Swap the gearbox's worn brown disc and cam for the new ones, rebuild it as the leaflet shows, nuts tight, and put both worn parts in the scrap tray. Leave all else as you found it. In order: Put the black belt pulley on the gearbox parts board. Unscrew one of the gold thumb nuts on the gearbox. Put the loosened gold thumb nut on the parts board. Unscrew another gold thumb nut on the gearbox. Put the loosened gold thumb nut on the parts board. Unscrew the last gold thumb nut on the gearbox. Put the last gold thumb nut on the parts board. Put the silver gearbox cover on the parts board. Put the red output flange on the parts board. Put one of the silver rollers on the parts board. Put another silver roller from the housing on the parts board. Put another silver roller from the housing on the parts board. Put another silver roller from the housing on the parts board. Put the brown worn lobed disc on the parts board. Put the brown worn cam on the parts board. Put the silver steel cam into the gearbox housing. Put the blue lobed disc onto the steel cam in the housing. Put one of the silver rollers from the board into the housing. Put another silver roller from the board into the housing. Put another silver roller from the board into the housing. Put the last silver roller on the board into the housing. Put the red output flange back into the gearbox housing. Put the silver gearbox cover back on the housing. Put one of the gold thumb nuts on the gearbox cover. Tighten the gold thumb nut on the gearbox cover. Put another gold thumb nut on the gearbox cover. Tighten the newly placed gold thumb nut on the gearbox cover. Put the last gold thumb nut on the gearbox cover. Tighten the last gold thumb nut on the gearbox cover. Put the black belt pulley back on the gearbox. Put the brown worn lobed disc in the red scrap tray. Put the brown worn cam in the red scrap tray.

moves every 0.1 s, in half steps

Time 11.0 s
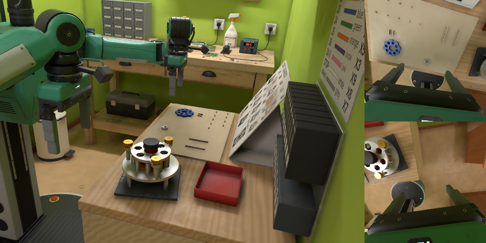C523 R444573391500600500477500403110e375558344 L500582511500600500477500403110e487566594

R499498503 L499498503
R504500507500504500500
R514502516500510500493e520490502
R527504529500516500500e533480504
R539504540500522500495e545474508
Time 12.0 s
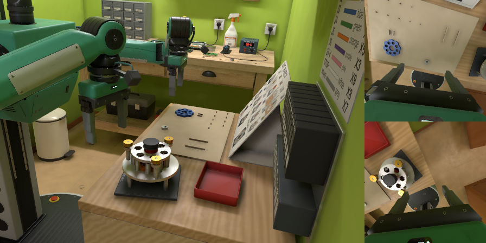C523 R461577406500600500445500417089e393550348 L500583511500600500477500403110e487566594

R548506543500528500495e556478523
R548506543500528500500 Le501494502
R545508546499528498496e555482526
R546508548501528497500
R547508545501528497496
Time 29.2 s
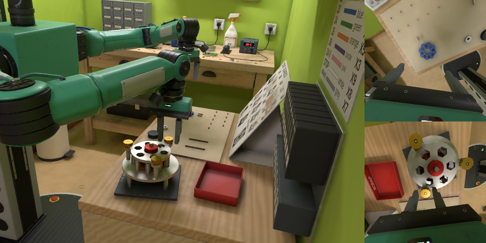C523 R495597439500600500403500523037e431550371 L509587556500600500420500440110e464554634

R497500499499500498494
hold
R497498499500500500494
hold
R498498501500500500494
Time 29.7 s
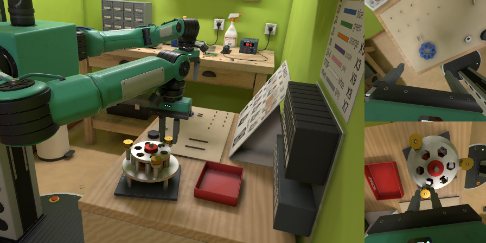C523 R495597439500600500403500523026e431550371 L509587556500600500420500440110e464554634

hold
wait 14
R497498499502494499500
R497498499502482499500
R497498499500472500500
R498498501500468500500
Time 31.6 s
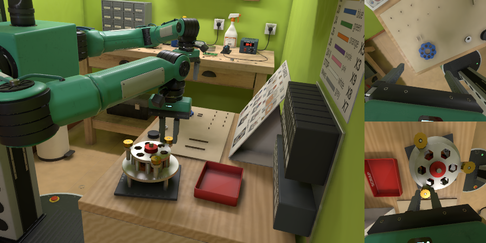C523 R495597439500600500401500513025e431550371 L509587556499600500420500440110e464554634

R498498501500468500500
R498498501500468500500
R497498499500468500500
R497498499500468500500
R497498499499468498500
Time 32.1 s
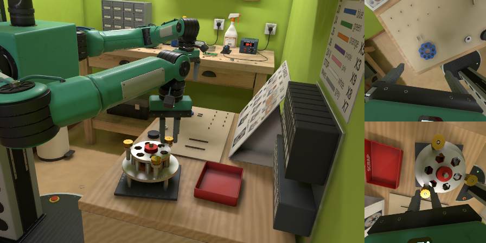C523 R495597439500600500401500483025e431551371 L509587556500600500420500440110e464554634

R497498499499468498500
R497498499500468500500
R497498499500468500500
R497498499500468500500
R497498499500470500500
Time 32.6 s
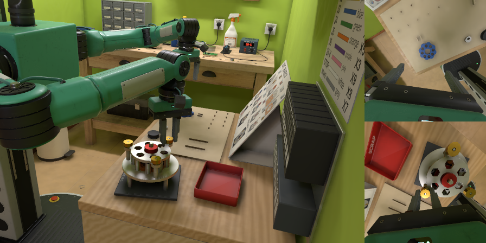C523 R495597439500600500411500455025e431551371 L509587556500600500420500440110e464554634

R497498499500470500500
R497498499500468500500
R497498499500468500500
R497498499500468500500
R497498499500474500500
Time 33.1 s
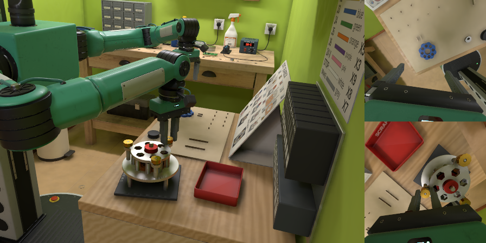C523 R495597439500600500425500434025e432552371 L509587556499600500420500440110e464554634

hold
hold
hold
R497498499500488500500
R497498499500464500500
